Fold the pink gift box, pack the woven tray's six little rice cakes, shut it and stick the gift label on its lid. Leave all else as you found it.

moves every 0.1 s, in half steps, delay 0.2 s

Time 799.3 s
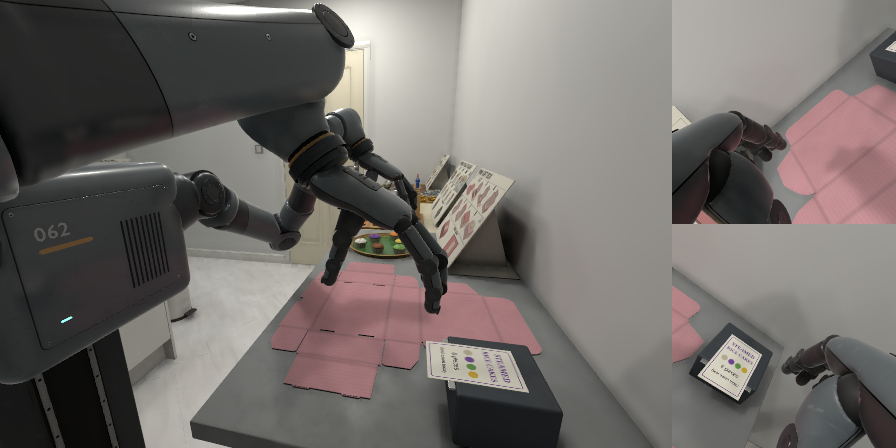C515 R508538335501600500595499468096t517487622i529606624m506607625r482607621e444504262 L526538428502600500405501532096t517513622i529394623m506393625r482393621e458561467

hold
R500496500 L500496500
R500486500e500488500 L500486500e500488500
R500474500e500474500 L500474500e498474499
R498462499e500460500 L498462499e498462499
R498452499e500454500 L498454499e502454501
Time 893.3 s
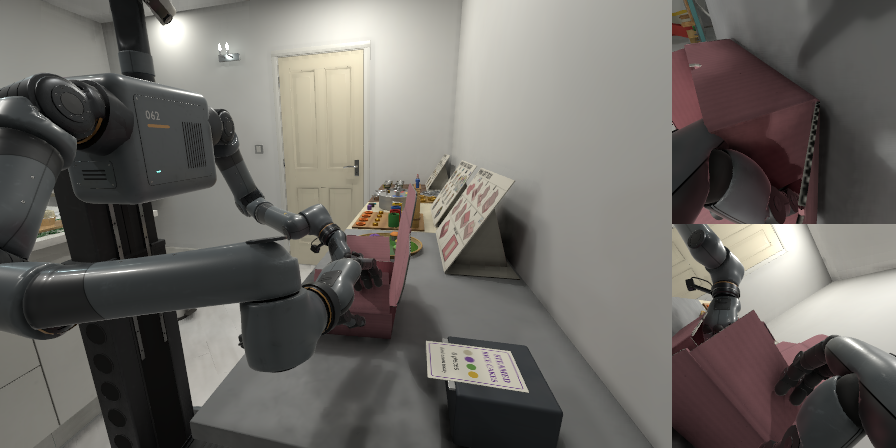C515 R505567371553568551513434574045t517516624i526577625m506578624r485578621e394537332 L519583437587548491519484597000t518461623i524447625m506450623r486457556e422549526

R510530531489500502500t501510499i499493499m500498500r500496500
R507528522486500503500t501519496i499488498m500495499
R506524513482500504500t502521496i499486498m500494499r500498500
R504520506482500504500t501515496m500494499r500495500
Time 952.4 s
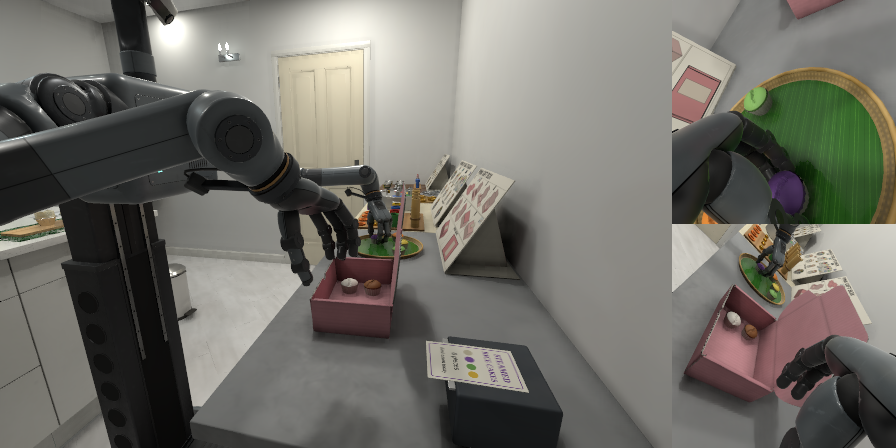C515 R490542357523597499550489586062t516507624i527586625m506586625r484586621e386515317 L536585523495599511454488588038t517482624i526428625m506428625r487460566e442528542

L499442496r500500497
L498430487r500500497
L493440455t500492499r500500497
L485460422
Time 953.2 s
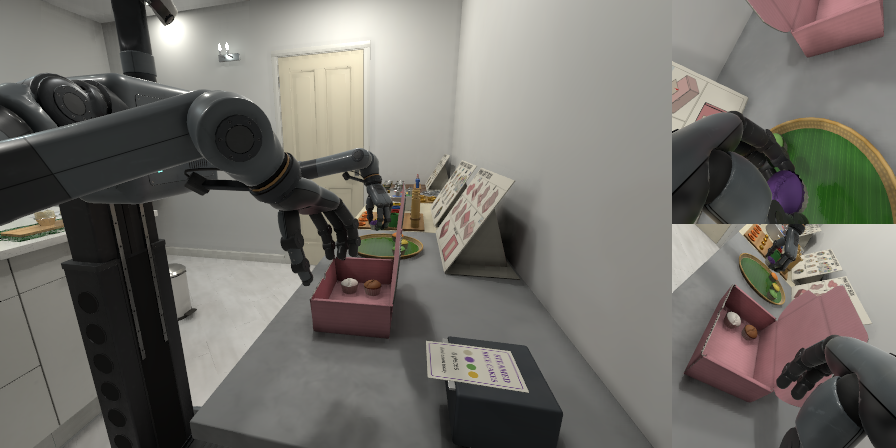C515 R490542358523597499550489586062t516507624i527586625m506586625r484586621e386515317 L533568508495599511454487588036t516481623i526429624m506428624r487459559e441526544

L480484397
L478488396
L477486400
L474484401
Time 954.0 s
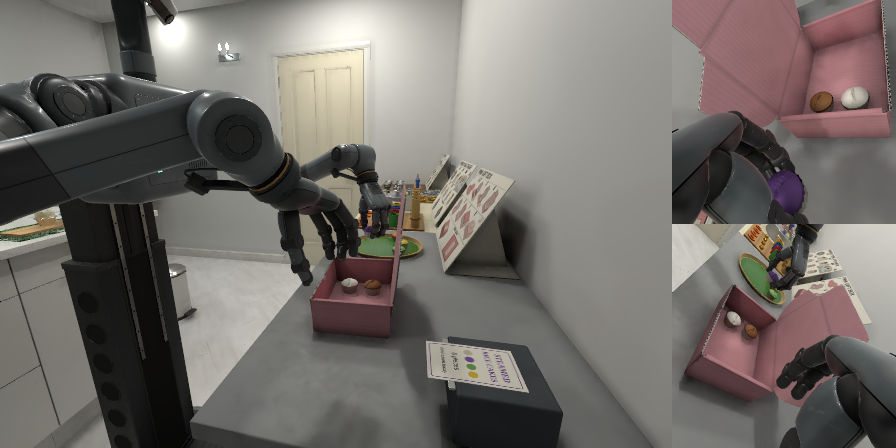C515 R490542357523597498550489586062t516507624i527586625m506586625r484586621e386515317 L523561465495599512454487588036t516480623i526429625m506428625r487458557e448532533

L459502402
L457504402
L459502402
L460502405
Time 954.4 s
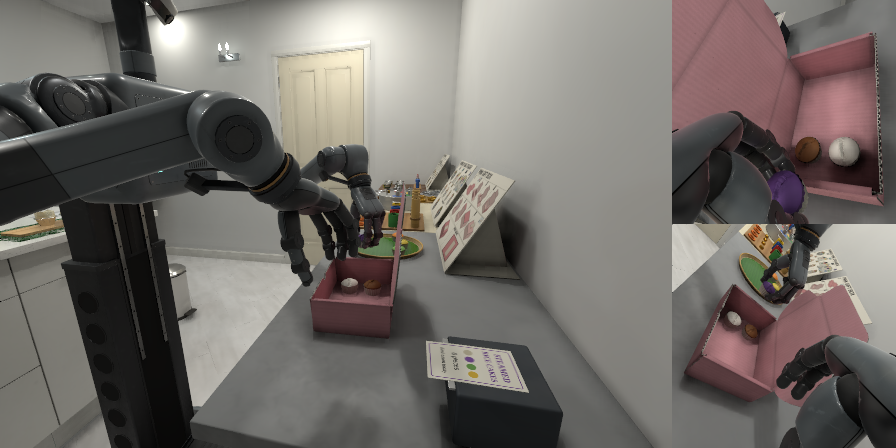C515 R490542357523597499550489586062t516507624i527586625m506586625r484586621e386515317 L514561443494599512454487588036t516480623i526429625m506428625r487458557e452537523

L462504410
L465506419
L477514447
L488522474
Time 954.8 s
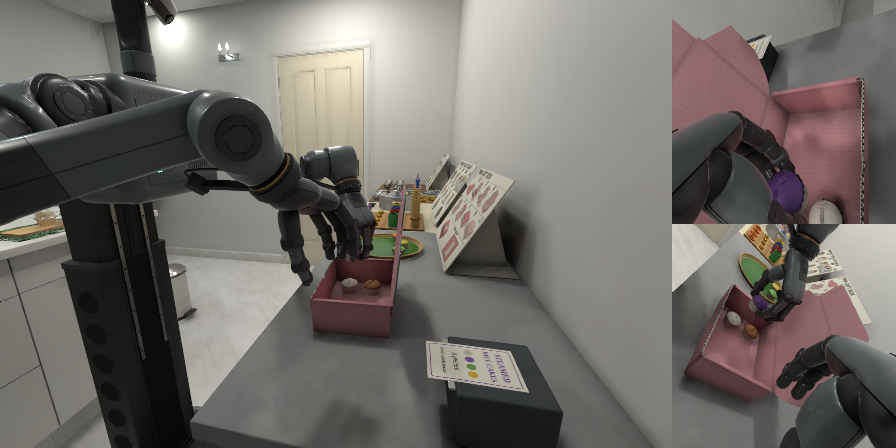C515 R490542357523597498550489586062t516507624i527586625m506586625r484586621e386515317 L506562423495599511454487588036t516480623i526429625m506428625r487458557e456540511

L496518494
hold
hold
hold
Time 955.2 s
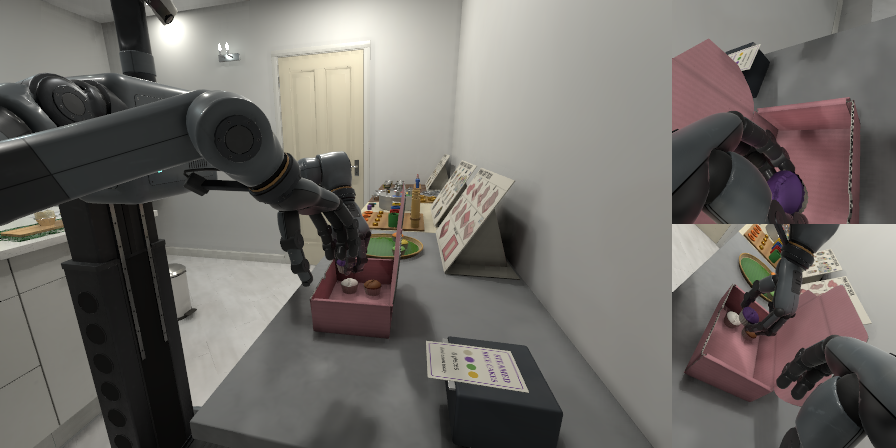C515 R490542357523597499550489586062t516507624i527586625m506586625r484586621e386515317 L503566415494599511454487588036t516480623i526429625m506428625r487458557e456541506

L499516497
L499534497
L501550498
L501558498
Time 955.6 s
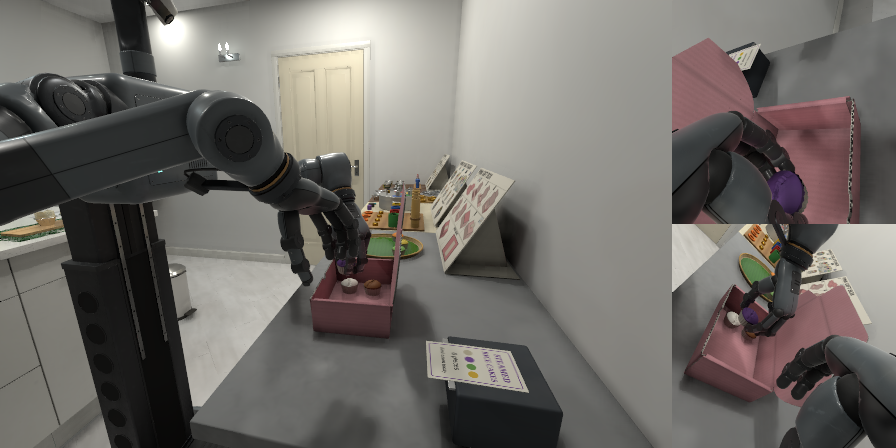C515 R490542357523597499550489586062t516507624i527586625m506586625r484586621e386515317 L503567415495599511454488588036t516480623i526429625m506428625r487458557e456541507

L498556499
L498550499
L497540501
L497526501t501494499m500503499r500499499
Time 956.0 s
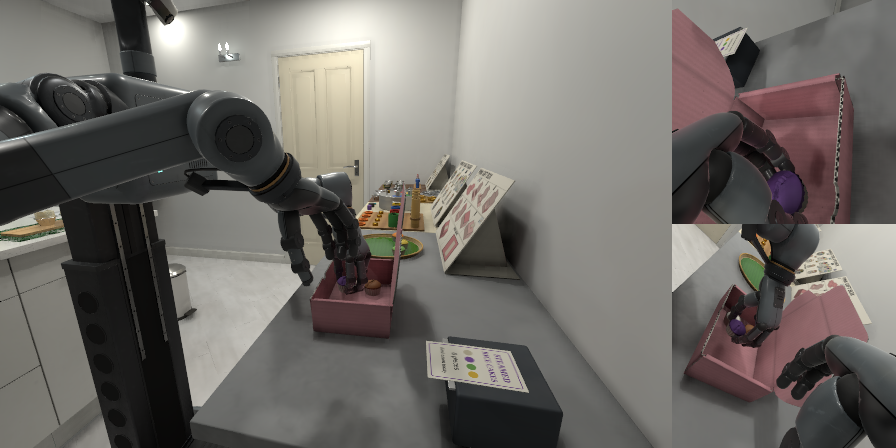C515 R490542357523597499550489586062t516507624i527586625m506586625r484586621e386515317 L503578415494599511454487588036t516480623i526429625m506428625r487458557e453543507

L500514500t500498500i500501500m500501500r500499500
L500506500t500501500i500499500m500499500r500501500
L500502500t500501500i500499500m500499500r500501501
Lt500502500i500498500m500498500
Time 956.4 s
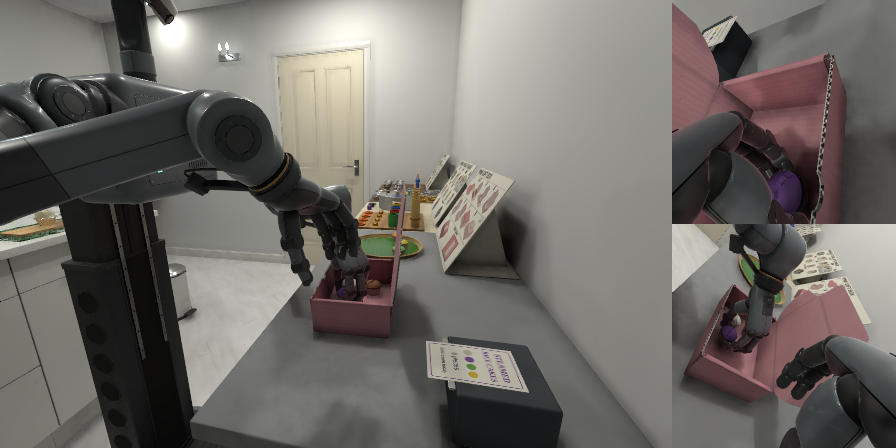C515 R490542357523597499550489586062t516507624i527586625m506586625r484586621e386515317 L502585415495599511454487588036t517481623i526429625m506428625r486457557e451545507

Lt500502500i500497500m500498500
Lt500505500i501493500m500494500r500500501
Lt500504500r500501505
Lt500502500r500502506
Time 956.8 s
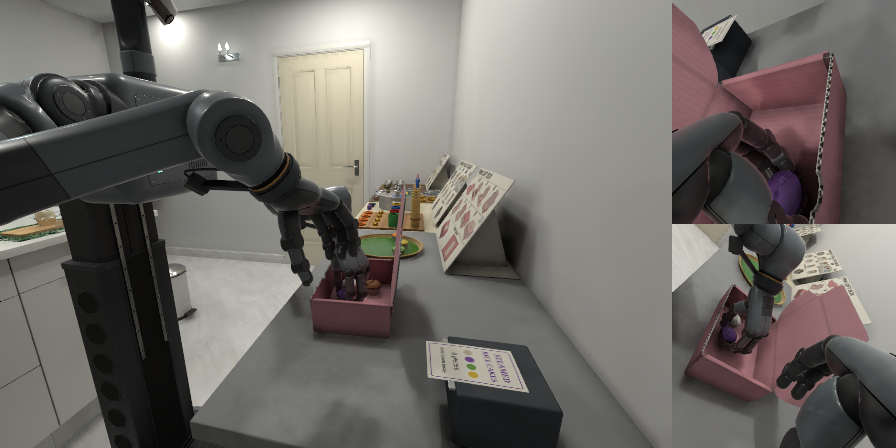C515 R490542357523597499550489586062t516507624i527586625m506586625r484586621e386515317 L502585415495599511454488588041t516483624i526426625m506425625r487458558e451545507

L500498500i500499500r500501506
L499484502r500500504
L499468502r500500503
L500452500
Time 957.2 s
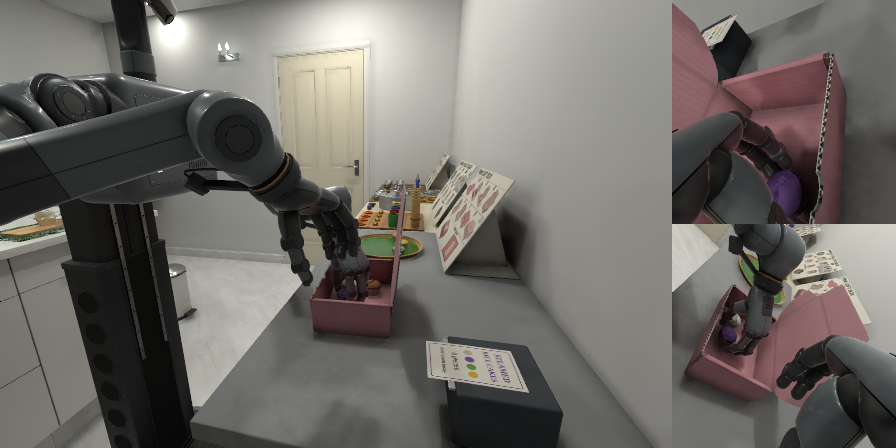C515 R490542357523597499550489586062t516507624i527586625m506586625r484586621e386515317 L502585415495599511454488588049t516486624i527421625m506420625r487460564e451545507

L501440503
L504422506501500498500
L507416515t500501500i500499500m500499500
L519436547501502492500
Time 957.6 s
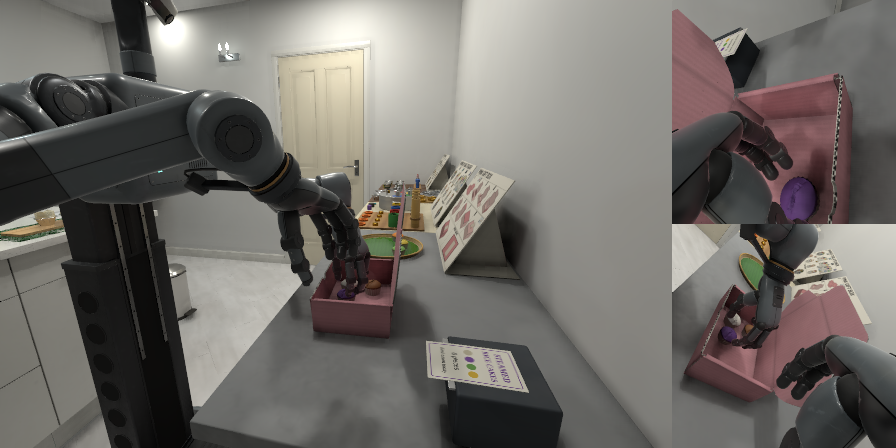C515 R490542357523597499550489586062t516507624i527586625m506586625r484586621e386515317 L502575415495599511454488588049t516486624i527421625m506420625r487460566e453543507

L530468581501504485500t500502500i500498500m500498500
L537490598500504483500
L538496601500504483500t501502500i500498500m500498500
L540500602500504483500
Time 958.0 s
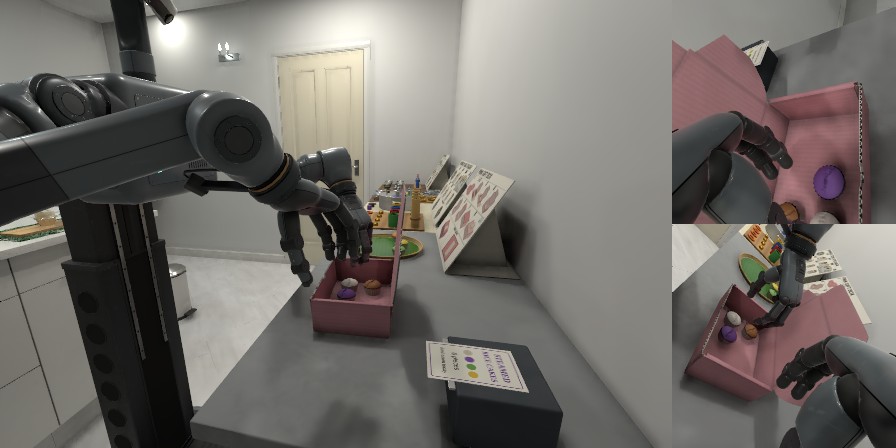C515 R490542357523597499550489586062t516507624i527586625m506586625r484586621e386515317 L506562424501599511454490588051t516487624i527420625m506419625r487460566e455540514

L540502602502504484500t500502500i500498500
L541504600502502484500m500499500
L542504600502502484500m500499500e458482553
L548506598500502487500m500499500
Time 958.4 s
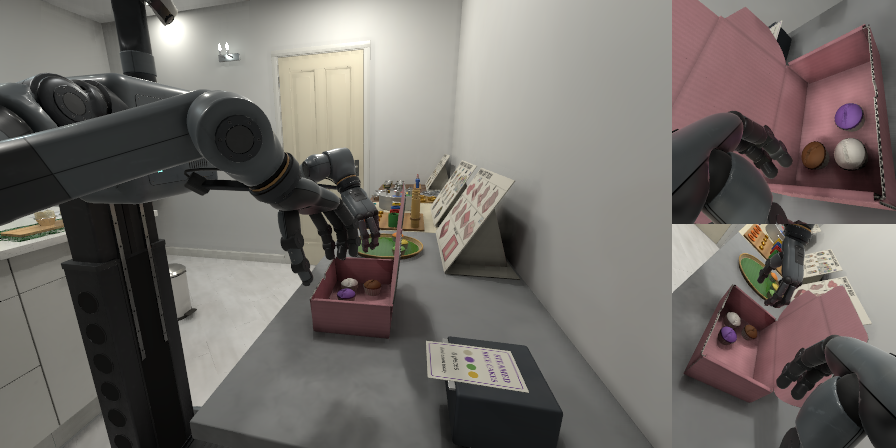C515 R490542357523597499550489586062t516507624i527586625m506586625r484586621e386515317 L515562446514598511456497590055t517489624i527418625m506417625r487460566e447536530

L554506592500500489500
L559504589
L562506588501498496500
L565508585
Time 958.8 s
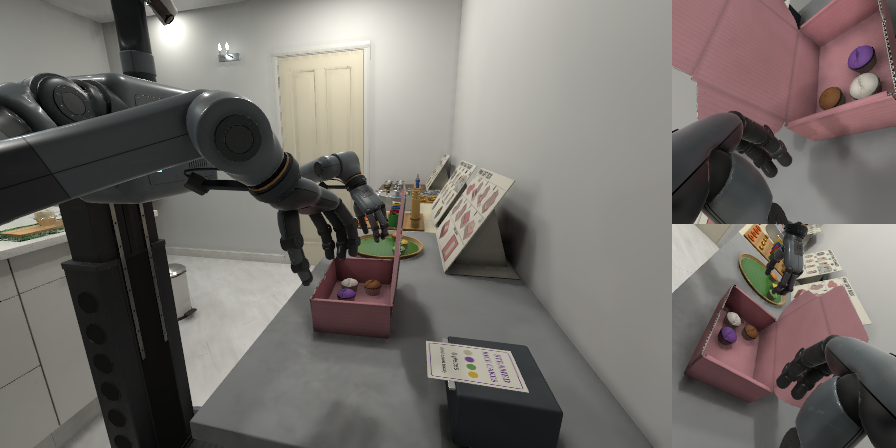C515 R489542358523597499550489586062t516507624i527586625m506586625r484586621e386515317 L526563467525596510457501590057t517490624i527417625m506417625r487460566e440531540

L568510584
L569508586500496500500
L569508586
L564512581
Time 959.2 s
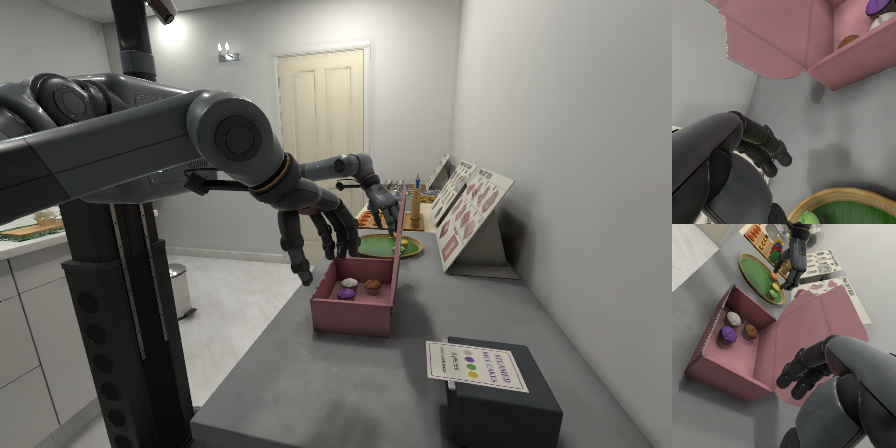C515 R490542357523597499550489586062t516507624i527586625m506586625r484586621e386515317 L540565486526596511457501590057t517490624i527417625m506416625r487460566e441526544

L557516572500498500500
L537524545
L515530518
L503522503
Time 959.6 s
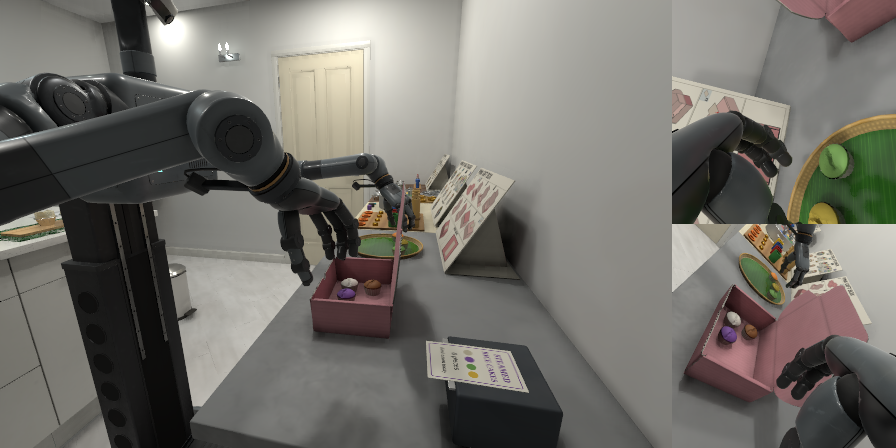C515 R490542357523597499550489586062t516507624i527586625m506586625r484586621e386515317 L554567503525596511455502589057t517490624i527417625m506416625r487460566e448523542

hold
hold
hold
L499516502
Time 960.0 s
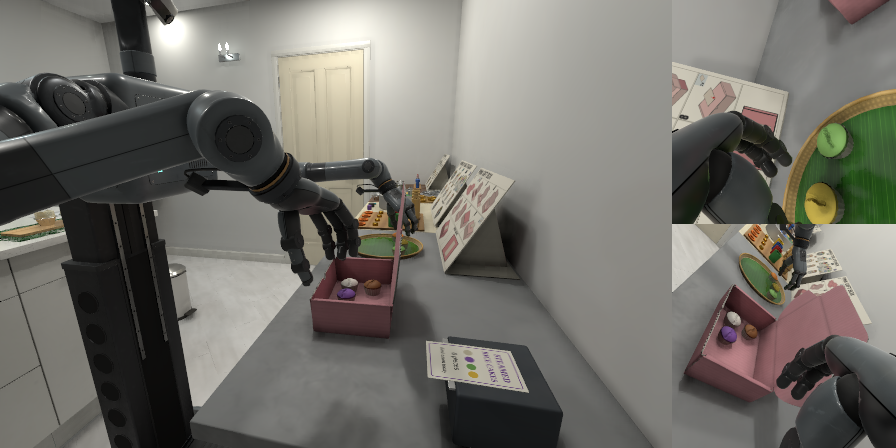C515 R490542357523597499550489586062t516507624i527586625m506586625r484586621e386515317 L556571506525596511454502589057t517490624i527417625m506416625r487460566e449524540

L500532500
L498546499
L498550499
L499544502
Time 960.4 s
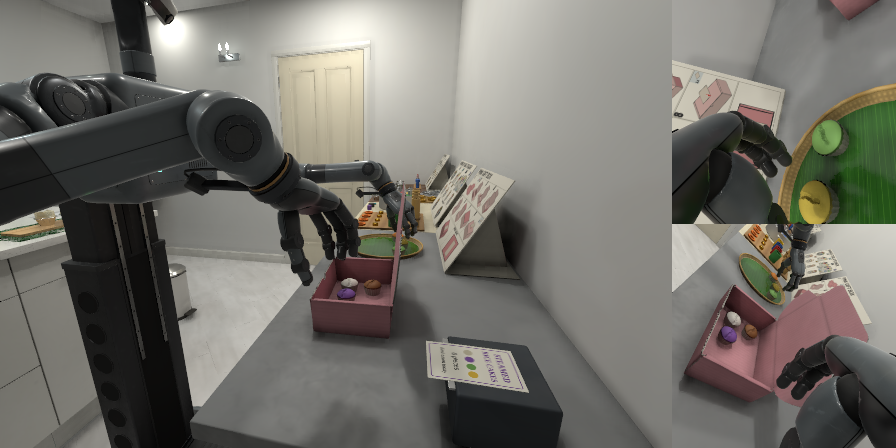C515 R490542357523597499550489586062t516507624i527586625m506586625r484586621e386515317 L556575506525596511454501589057t517490624i527417625m506416625r487460566e449525540

L499532502t500497500i500503500m500503500
L500516500t500491500i499508500m500509500
L500506500t500488500i499512500m500512500
Lt500489500i499512500m500512500
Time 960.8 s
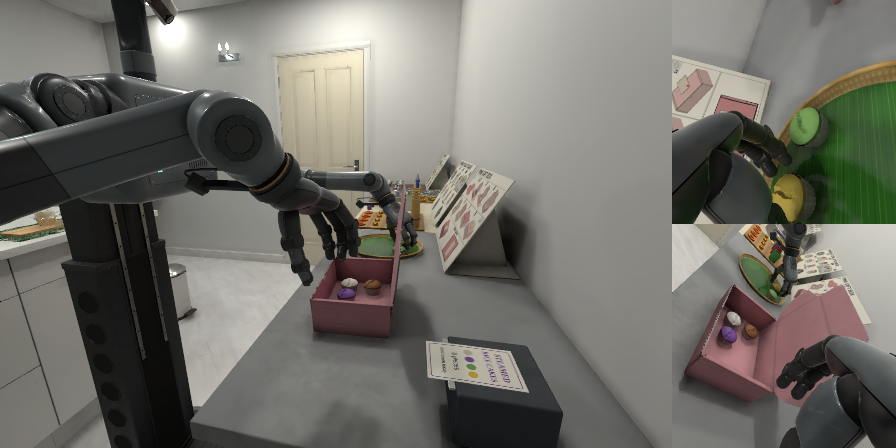C515 R490542357523597499550489586062t516507624i527586625m506586625r484586621e386515317 L556584506525596511454502589056t517490624i527417625m506417625r487460566e449528537

L500500500t500490500i499505500m500506500
Lt500501500m500501500
Lt501497499i500502499m500503498
L500498500t501493498i500504499m500505498r500500497
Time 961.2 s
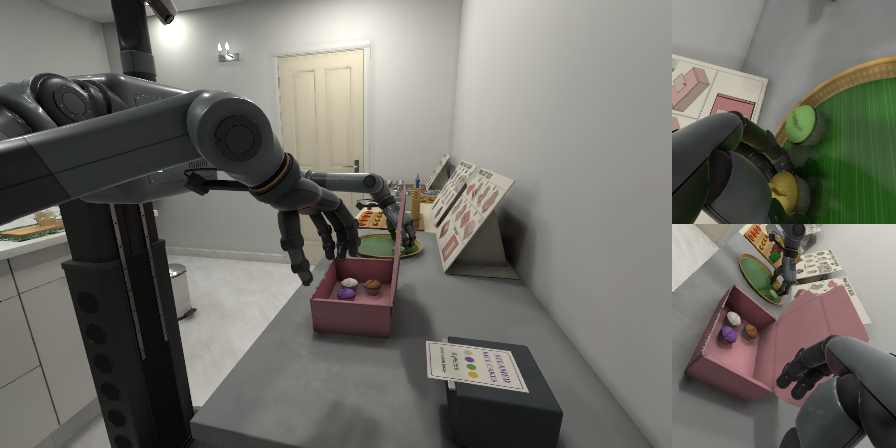C515 R490542357523597499550489586062t516507624i527586625m506586625r484586621e386515317 L556585506525596511454502589036t516480624i526429625m506427625r487460566e449528537

L500482500
L501462498t500491498i500504499r500500497
L498442495t500492499m500505499r500500497
L488432485r500500497
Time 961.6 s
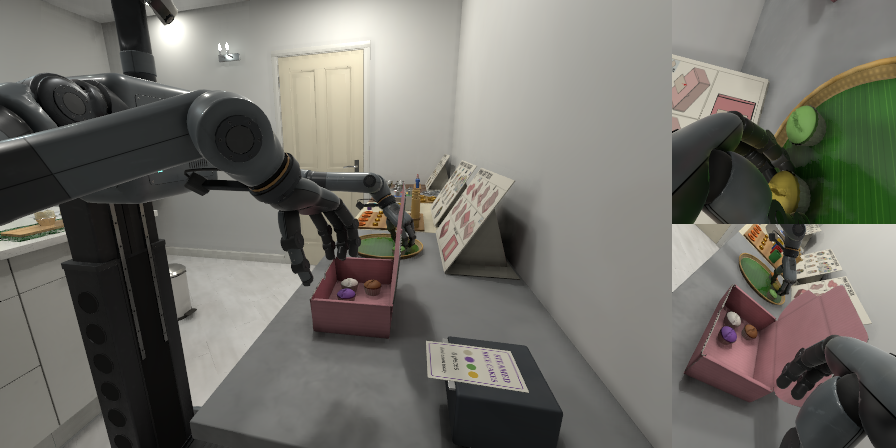C515 R490542357523597499550489586062t516507624i527586625m506586625r484586621e386515317 L556583506525596511454502589035t517481623i526429625m506428625r487460564e449528538

L467442461r500500497
L447460434500502500500
L436474419i500503500m500504499r500499497
L434478417500502500500
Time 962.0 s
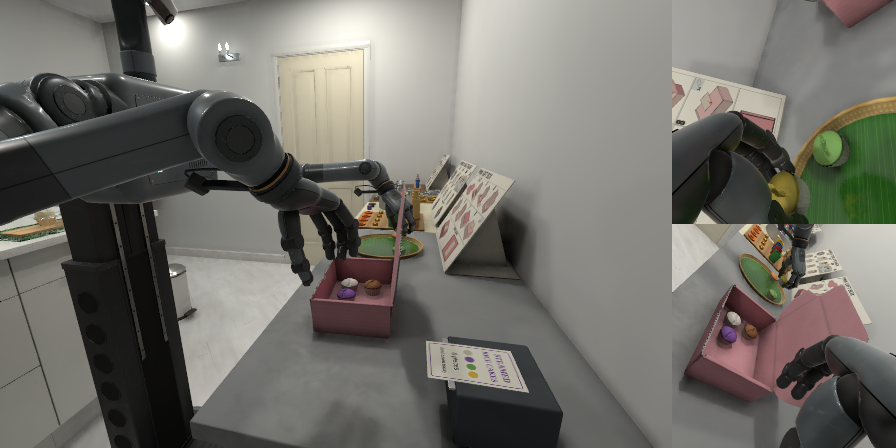C515 R490542358523597499550489586062t516507624i527586625m506586625r484586621e386515317 L553571502526596512454502589035t516481623i526430624m506428625r487460561e447525541

L435482415500504500500
L436482417r500499499
L439482416
L442482413499502502500
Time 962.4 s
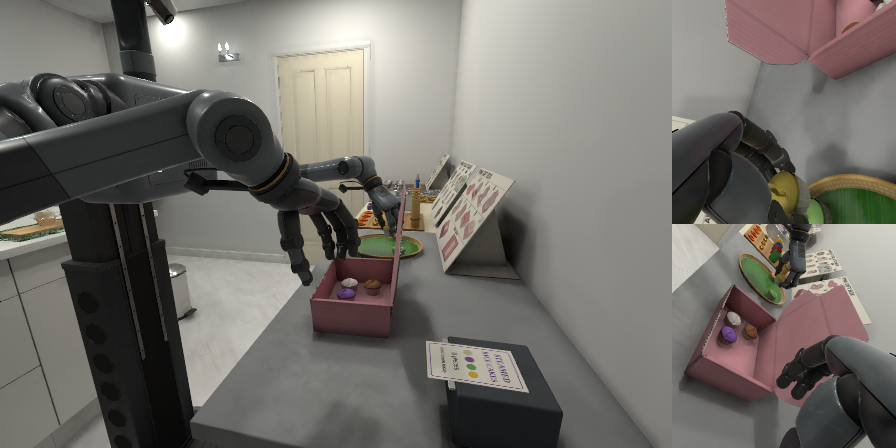C515 R490542357523597499550489586062t516507624i527586625m506586625r484586621e386515317 L539566484526596511456501590035t516481623i526430625m506428625r487459558e441527543

L446486408499504502500e508528471
L454490405500504500500
L465494398500504500500
L474496395
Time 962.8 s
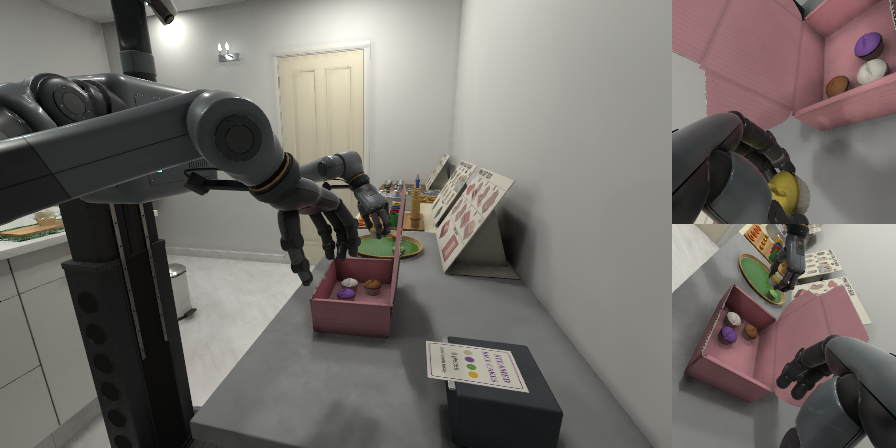C515 R490542358523597499550489586062t516507624i527586625m506586625r484586621e386515317 L526562465526596511457501590035t516481623i526430625m506428625r487458557e440531540

L479498393500504500500
L483500394
L485502395498502499500
L485502395498502499500
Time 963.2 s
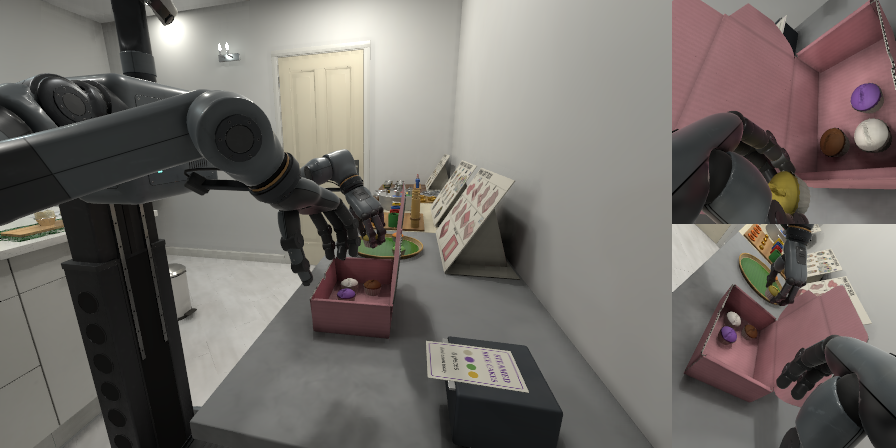C515 R490542357523597498550489586062t516507624i527586625m506586625r484586621e386515317 L520561443526596511460501591035t516481623i526430625m506428625r487458557e448537528

L485502399498504499500
L488504410
L492516440500502500500
L496524469
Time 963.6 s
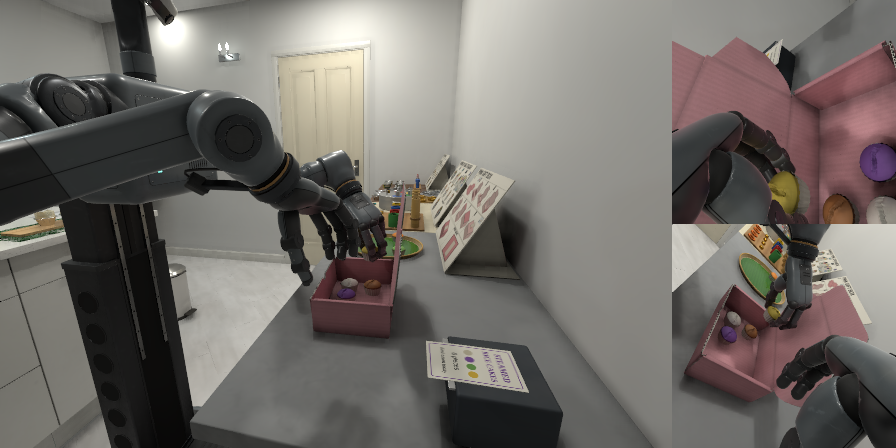C515 R490542357523597498550489586062t516507624i527586625m506586625r484586621e386515317 L517562421527596510461501592035t516481623i526430625m506428625r487458557e455540512

L497518490
hold
L499500502
hold
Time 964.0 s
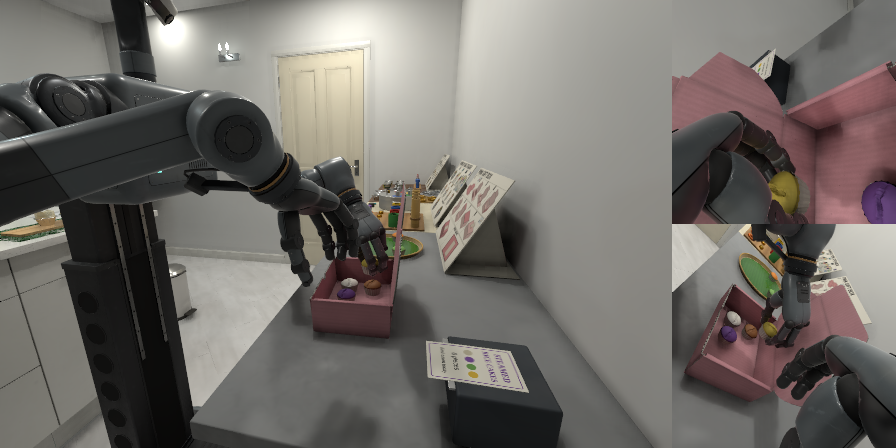C515 R490542357523597499550489586062t516507624i527586625m506586625r484586621e386515317 L516565412527596510462501592035t516481623i526430625m506428625r487458557e457541506

L500502500
L500518500
L501534503
L501550503
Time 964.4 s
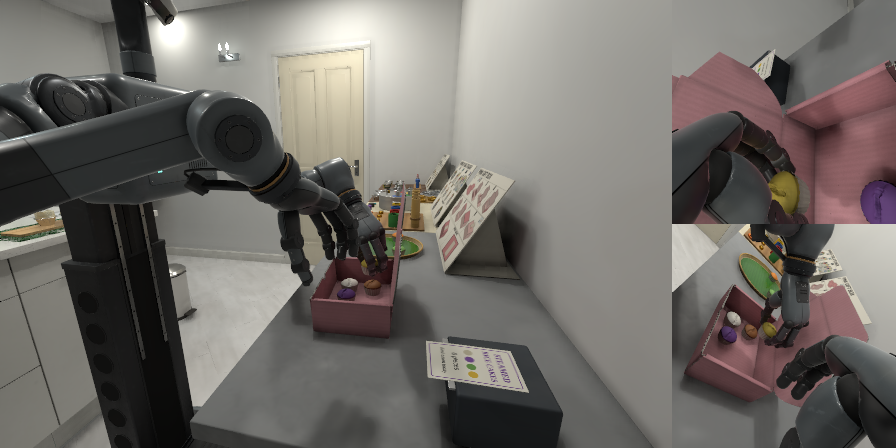C515 R490542357523597499550489586062t516507624i527586625m506586625r484586621e386515317 L516566412527596510462501592035t516481623i526430625m506428625r487458557e456541506

L504558501
L502558501
L500550500
L500538500
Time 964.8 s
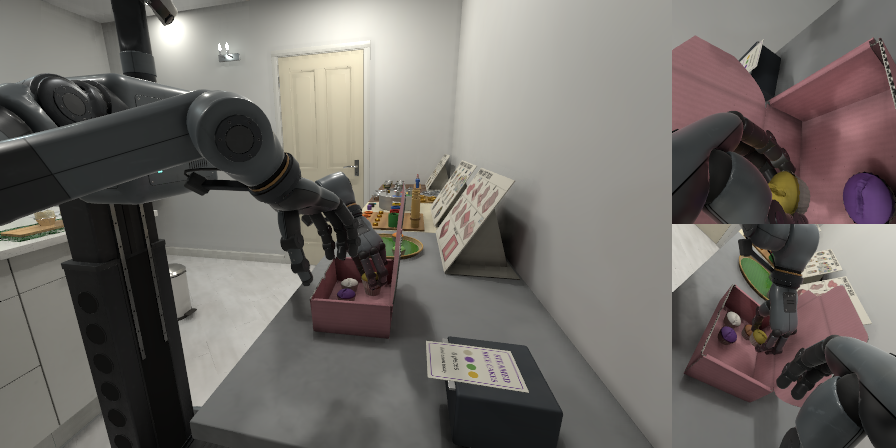C515 R490542357523597499550489586062t516507624i527586625m506586625r484586621e386515317 L516576412526596510462501592035t516481623i526430625m506428625r487458557e454543506

L497528501t501494499m500503499r500499499
L497516501t500498500i500501500m500501500r500499500
L498508499t500501500i500499500m500499500r500501500
Lt500501500i500499500m500499500r500501501
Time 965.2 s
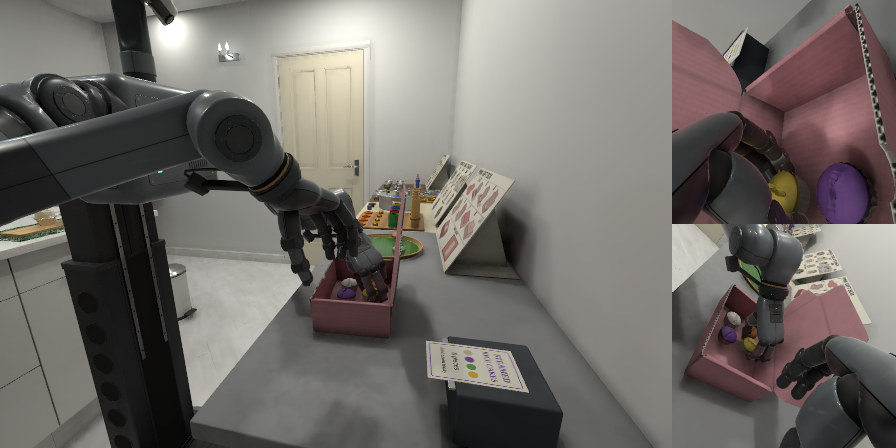C515 R490542357523597499550489586062t516507624i527586625m506586625r484586621e386515317 L516584412527596510462501592035t517481623i526430625m506428625r487458557e451545506

Lt500502500i500498500m500498500
Lt500502500i500497500m500497500
Lt500505500i501491500m500494500r500500501
Lt500504500i501490500r500501505
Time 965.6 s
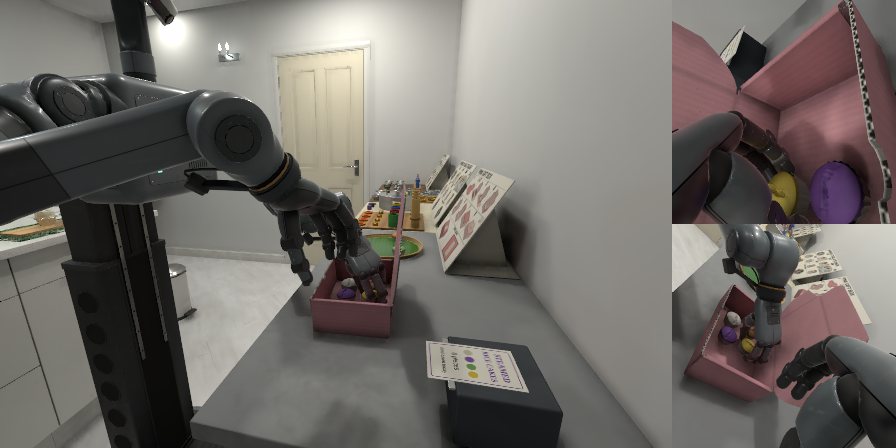C515 R490542357523597499550489586062t516507624i527586625m506586625r484586621e386515317 L516585412527596510462501592039t516483624i526429625m506426625r487458558e451545506

Lt500502500i501491500r500502506
L500498500i501494500r500501506
L500484500r500500504
L499466502i500501500r500500503
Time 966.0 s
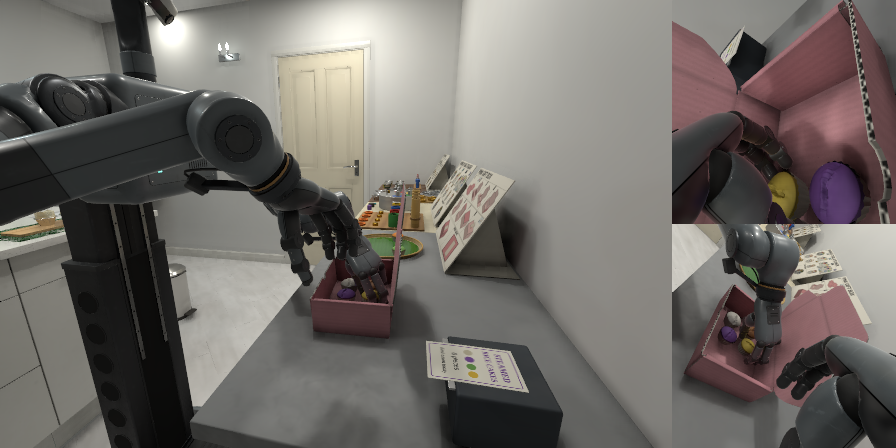C515 R490542357523597499550489586062t516507624i527586625m506586625r484586621e386515317 L516585412527596510462501592050t516487624i527419625m506421625r487460563e451545506

L497450501i500503500
L499436502i500504500
L503420510
L505414523499498504500t500501500i500501500m500499500
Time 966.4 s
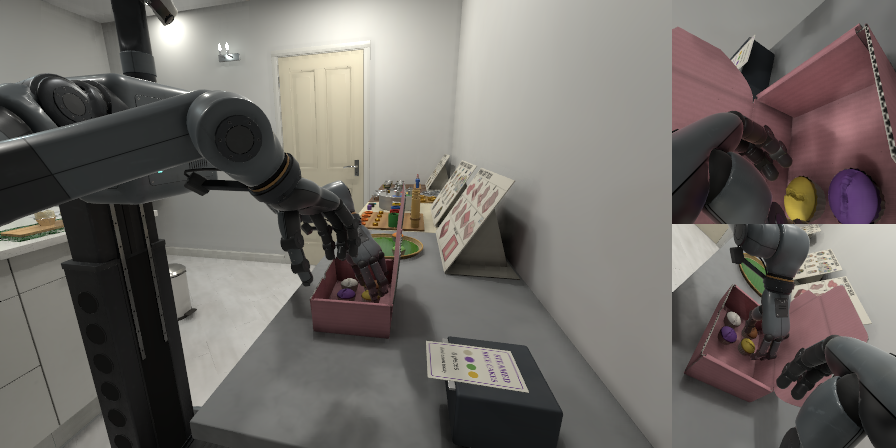C515 R490542357523597499550489586062t516507624i527586625m506586625r484586621e386515317 L516577412527596509462501592050t516487624i527419625m506421625r487460566e452544506

L509440557498496510500i500499500
L515472593499496515500t500502500i500498500m500498500
L517492612498496518500
L517500617496496518500t501502500i500498500m500498500
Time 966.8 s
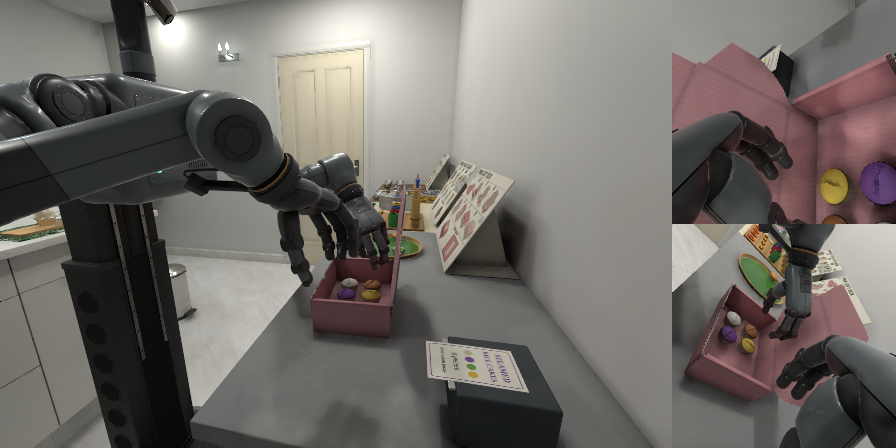C515 R490542357523597499550489586062t516507624i527586625m506586625r484586621e386515317 L517563421522597509460501592051t516487624i527420625m506420625r487460566e456540510

L518502615498494518500
L519500613498494518500t500502500i500498500m500498500
L522500610498496516500e476480549
L529502608499496515500
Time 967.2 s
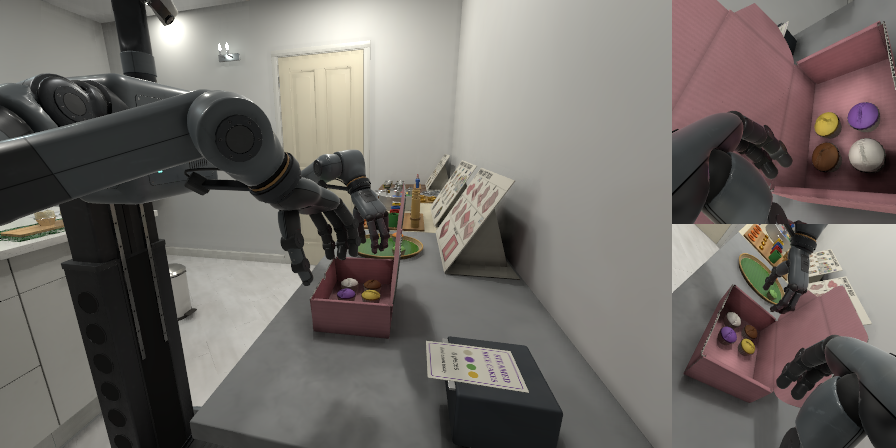C515 R490542358523597499550489586062t516507624i527586625m506586625r484586621e386515317 L520562445510599507457498590055t517489624i527418625m506418625r487460566e450537526

L536502607498496512500m500499500
L540502606499498508500
L544504603501498504500
L547506600
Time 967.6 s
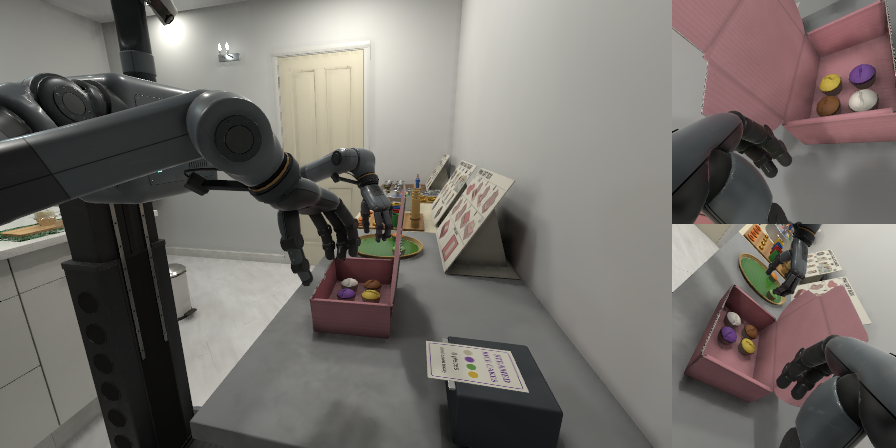C515 R490542357523597499550489586062t516507624i527586625m506586625r484586621e386515317 L527563468500600505455495589057t517490624i527417625m506416625r487460566e446532535

L550506597
L553506596
L555506596500498500500
L554506598
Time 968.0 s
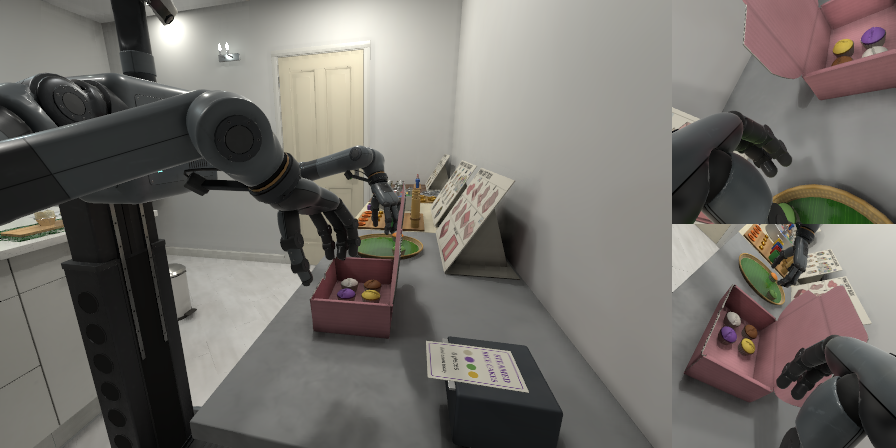C515 R490542357523597499550489586062t516507624i527586625m506586625r484586621e386515317 L537564490498600505455495589057t517490624i527417625m506416625r487460566e447527539

L553504600
L551504601
L549508594
L544514584
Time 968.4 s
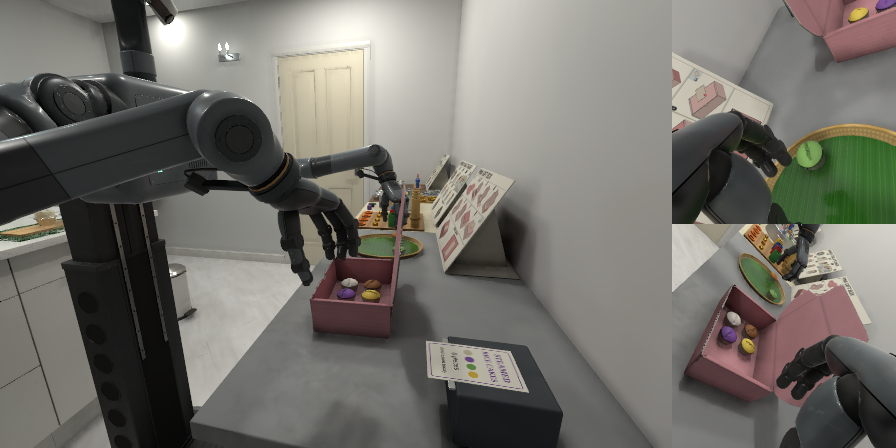C515 R490542357523597499550489586062t516507624i527586625m506586625r484586621e386515317 L548565511498600505454495589057t517490624i527417625m506416625r487460566e453522539

L528526553502498501500
L512532521
L503522503
hold
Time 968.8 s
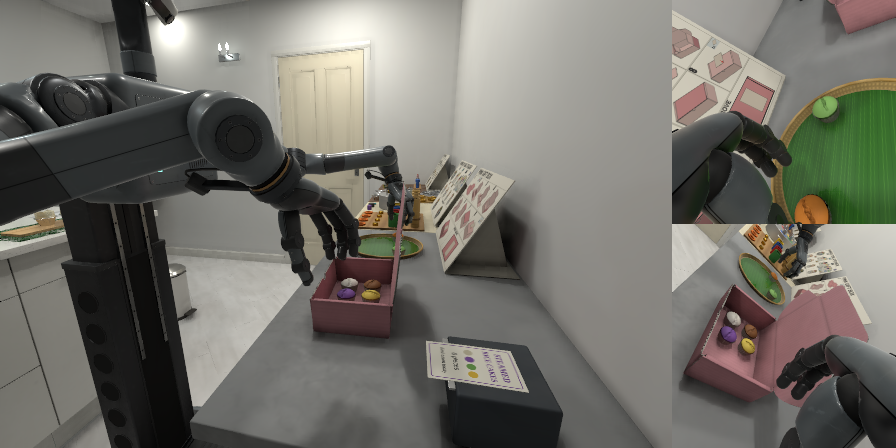C515 R490542358523597498550489586062t516507624i527586625m506586625r484586621e386515317 L556570526497600504454495589057t517490624i527417625m506416625r487460566e462517534

hold
hold
L500518500
L502534501
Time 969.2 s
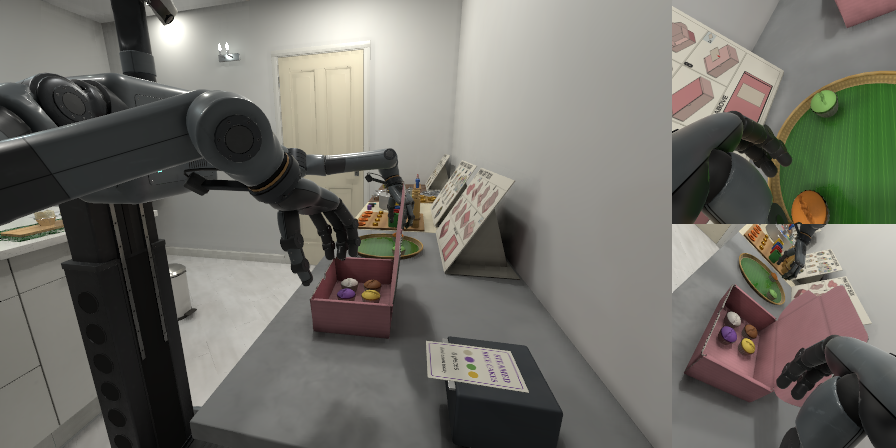C515 R489542357523597499550489586062t516507624i527586625m506586625r484586621e386515317 L556571526498600505454495588057t517490624i527417625m506416625r487460566e462517533

L500548500
L499550502
L499542504
L501528503501500498500t500497500i500503500m500503500
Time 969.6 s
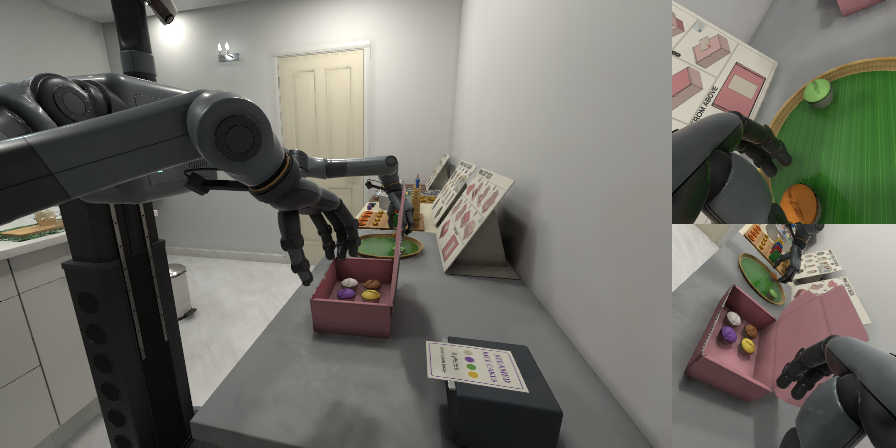C515 R490542357523597499550489586062t516507624i527586625m506586625r484586621e386515317 L556579526497600505454494588057t517490624i527417625m506416625r487460566e463518531

L500516500t500491500i499508500m500509500
Lt500488500i499512500m500512500
L500502500t500489500i499512500m500512500
Lt500490500i499507500m500506500
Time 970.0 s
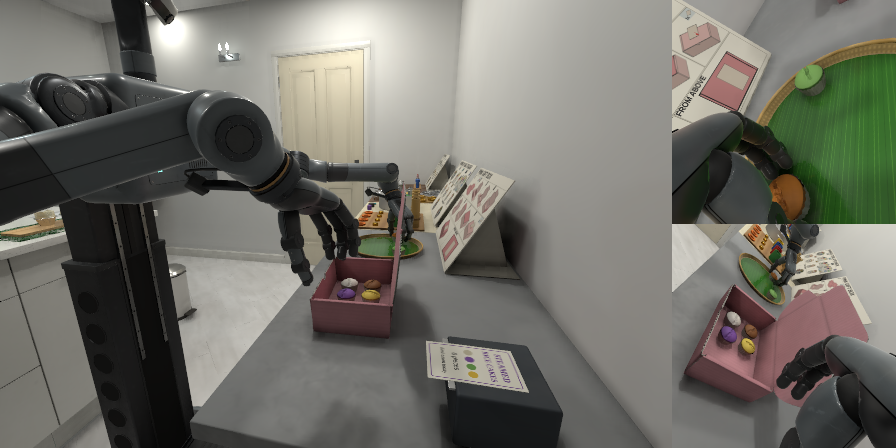C515 R490542357523597499550489586062t516507624i527586625m506586625r484586621e386515317 L556584526498600505454494588046t517485624i526422625m506422625r487460566e464519528

Lt500503500i499505500m500500499
Lt500498499i500501499m500503498
L500498500t501493498i500503499m500505498r500500498
L500484500i500501499m500504499r500500497
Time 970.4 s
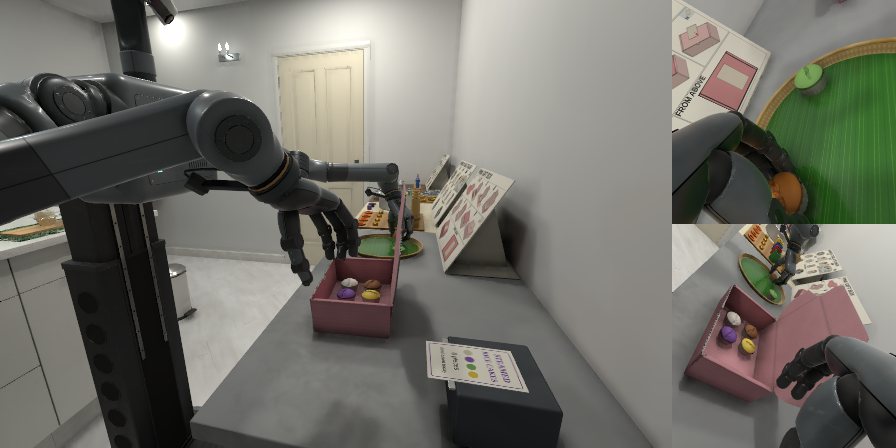C515 R490542357523597499550489586062t516507624i527586625m506586625r484586621e386515317 L556584526498600505454494588037t516482624i526430625m506427625r487460566e465519528

L501464498i500502500
L498442495m500504499r500500497
L494432487r500500497
L478444460i500503499m500505499r500500497
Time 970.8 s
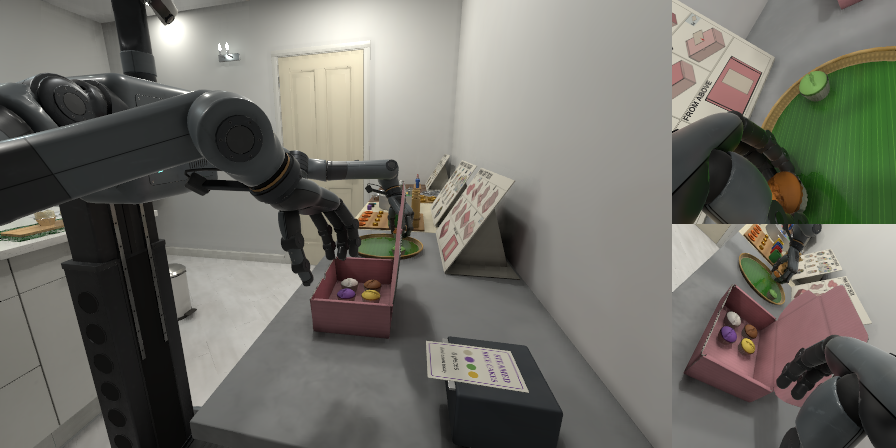C515 R490542357523597499550489586062t516507624i527586625m506586625r484586621e386515317 L556580526498600505454494588035t517480623i526429625m506427624r487460564e464519530

L461464431t500493499i500504499r500500497
L451480412
L450484408r500499498
L451484406497502501500r500499498
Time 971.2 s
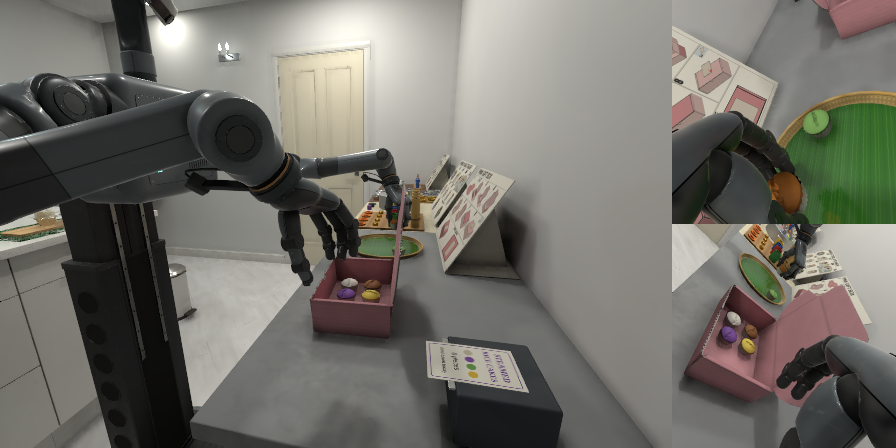C515 R490542358523597499550489586062t516507624i527586625m506586625r484586621e386515317 L551569516499600506454494588035t517481623i526430624m506428625r487460560e457521536

L453484406
L453484406
L451486406r500499499
L449486405
